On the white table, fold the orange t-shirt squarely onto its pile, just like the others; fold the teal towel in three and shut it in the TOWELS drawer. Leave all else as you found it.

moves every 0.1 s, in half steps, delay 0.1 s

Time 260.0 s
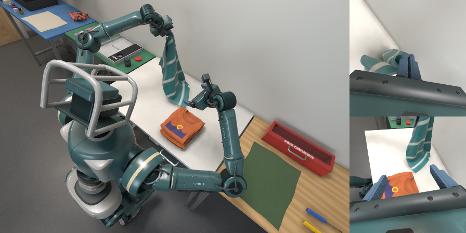C553 R534641391465560572571468562100e567659298 L507625488553567551581442491004e411616439

B500535500
B500534500
B500532500
B500529500
B500526501
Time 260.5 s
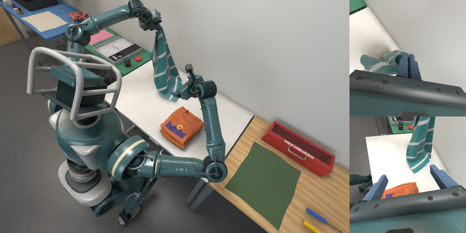C553 R519641403465561572571468562100e553659311 L492625500553567551581442491004e396616451

B500522500
B500518500
B500514500
B500510500
B500506500
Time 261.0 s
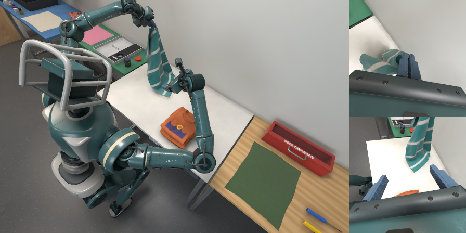C553 R510641411465561572571468562100e544659318 L483625508553567551581442491004e387616458

B497503500
B490504500
B478508500
B466513500
R496498498502502498500 B455517500
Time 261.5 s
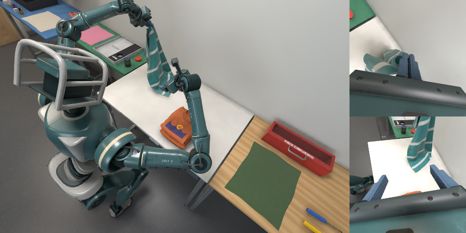C553 R505641410465560572571468562100e539659317 L478625506553568551581443491004e382616457

B448519500
R498500498500500500500 B444521500
R500500500 B442522500
B444521500
B448519500
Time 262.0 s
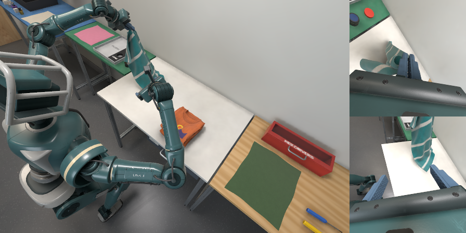C553 R478641394466560572572467562100e512659302 L451625491553567551581442491004e356616442

B454517500
B464514500
B475510500
B487505500
hold
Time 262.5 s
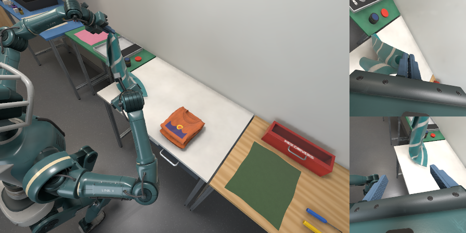C553 R457641382466560572571467562100e491659290 L429624479553567551581442491004e334616430

hold
hold
hold
hold
hold
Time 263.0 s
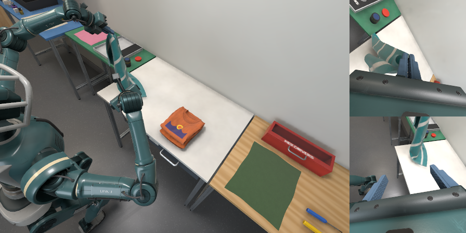C553 R456641382466560572572467562100e490659289 L429625479553567551581442491004e334616429

hold
hold
hold
hold
hold
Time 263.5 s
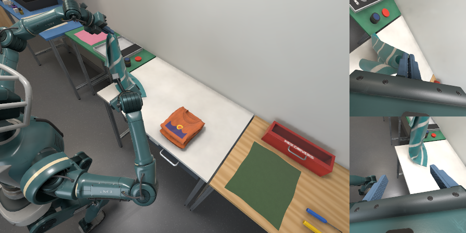C553 R456641382466560572572467562100e490659289 L429625478553567551581442491004e334616429

hold
hold
hold
hold
hold
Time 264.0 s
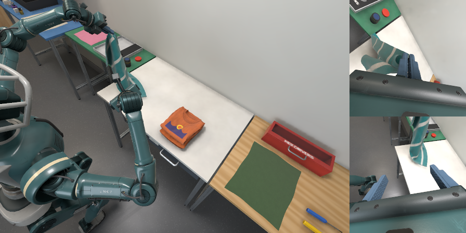C553 R456641382466560572572467562100e490659289 L429625478553567551581442491004e334616429

hold
hold
hold
hold
hold
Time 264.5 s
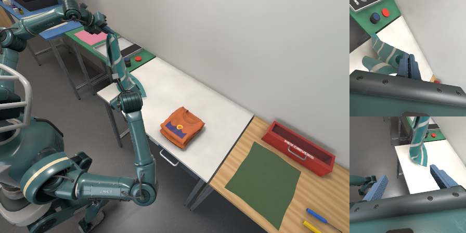C553 R456641382466560572572467562100e490659289 L429625478553567551581442491004e334616429

hold
hold
hold
hold
hold
